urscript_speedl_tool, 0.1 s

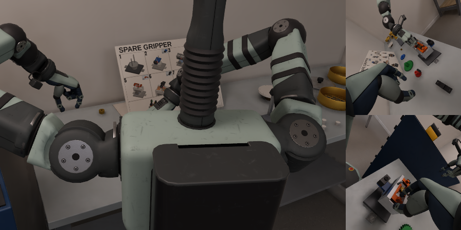R -14 590 878, -2 100 -2, -90 -3 -43, 10, tips 12 23 104, 12 56 105, 5 36 60, -8 33 53. L -264 499 870, 1 100 1, -84 1 -54, 17, tips 12 -18 105, 13 -60 105, 6 -36 62, -8 -33 56. Base. Camera 1520, 3 51 86, 100 -6 0

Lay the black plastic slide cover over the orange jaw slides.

speedl(in_tool([0.000, 0.000, 0.000, 0.00, 0.00, 0.00]), a=5) # right
rq_move(223) # right
set_thumb([0.000, 0.000, 0.000]) # right
set_index([0.000, 0.000, 0.000]) # right
set_middle([0.002, -0.004, 0.016]) # right
set_ring([0.000, 0.000, 0.000]) # right
speedl(in_tool([0.000, 0.000, 0.000, 0.00, 0.00, 0.00]), a=5) # left
rq_move(201) # left
set_thumb([0.000, 0.000, 0.000]) # left
set_index([0.000, 0.000, 0.000]) # left
set_middle([0.000, 0.000, 0.000]) # left
set_ring([0.000, 0.000, 0.000]) # left
set_base([0.000, 0.000, 0.00])
